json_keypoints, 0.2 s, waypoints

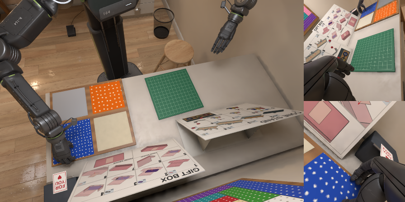R 528 -510 873, 0 0 -100, 94 -34 0, 37, tips 12 15 105, 18 64 105, 3 65 105, -10 65 102, -23 67 92. L 500 332 1045, 0 0 -100, -42 91 0, 81, tips 13 10 103, 18 -89 104, 3 -90 105, -11 -90 102, -24 -88 86. Base. Camera 766 -301 1633, -29 28 -91, 57 82 6
{"right": {"points": [527.9, -510.0, 993.3, 500.7, -500.7, 873.3, 554.7, -520.2, 873.3], "thumb": [12.2, 14.7, 104.7], "index": [17.6, 64.5, 105.2], "middle": [3.4, 64.9, 104.8], "ring": [-10.4, 65.3, 102.3], "little": [-23.2, 66.7, 91.6]}, "left": {"points": [500.7, 331.3, 1165.1, 478.9, 377.1, 1045.3, 521.6, 286.0, 1044.9], "thumb": [12.6, 10.3, 103.3], "index": [17.7, -89.0, 104.3], "middle": [3.3, -89.5, 105.2], "ring": [-10.5, -90.1, 102.1], "little": [-23.6, -87.9, 85.7]}, "base": [0.0, 0.0, 0.000]}

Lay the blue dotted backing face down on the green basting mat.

{"right": {"points": [525.8, -511.5, 989.3, 499.5, -502.1, 869.1, 553.6, -522.1, 869.5], "thumb": [12.2, 14.4, 104.7], "index": [17.6, 64.7, 105.2], "middle": [3.5, 65.1, 104.8], "little": [-22.8, 67.2, 92.0]}, "left": {"points": [500.6, 331.5, 1164.7, 478.2, 376.6, 1044.7, 522.3, 286.2, 1044.7]}}
